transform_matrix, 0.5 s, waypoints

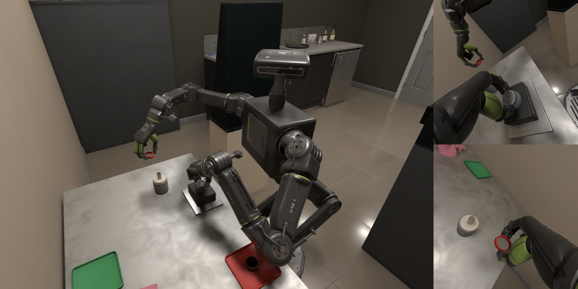R 530 -162 948, -1 0 -100, 89 46 -1, 35, tips 15 22 124, 24 71 125, 6 72 125, -10 41 64, -21 40 58. L 360 59 913, 4 -13 -99, -31 94 -14, 33, tips 15 -24 124, 24 -73 126, 6 -72 125, -10 -43 56, -22 -42 51. Base. Camera 542 741 1523, -29 -80 -53, -94 34 -1
right matrix: -0.457 0.889 -0.006 0.530 0.889 0.457 -0.003 -0.162 0.000 -0.006 -1.000 0.948; gripper: 0.035; thumb: 0.015 0.022 0.124; index: 0.024 0.071 0.125; middle: 0.006 0.072 0.125; ring: -0.010 0.041 0.064; little: -0.021 0.040 0.058
left matrix: -0.951 -0.305 0.038 0.360 -0.308 0.942 -0.134 0.059 0.005 -0.140 -0.990 0.913; gripper: 0.033; thumb: 0.015 -0.024 0.124; index: 0.024 -0.073 0.126; middle: 0.006 -0.072 0.125; ring: -0.010 -0.043 0.056; little: -0.022 -0.042 0.051
base: 0.000 0.000 0.000

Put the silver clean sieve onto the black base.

right matrix: -0.457 0.889 -0.005 0.531 0.889 0.457 -0.002 -0.162 0.000 -0.006 -1.000 0.948; gripper: 0.033; thumb: 0.015 0.024 0.124; index: 0.024 0.070 0.125; middle: 0.007 0.071 0.125
left matrix: -0.950 -0.312 -0.002 0.361 -0.312 0.950 -0.013 0.056 0.006 -0.011 -1.000 0.909; gripper: 0.019; thumb: 0.016 -0.035 0.122; index: 0.023 -0.065 0.124; middle: 0.006 -0.065 0.123; ring: -0.011 -0.042 0.056; little: -0.021 -0.042 0.051
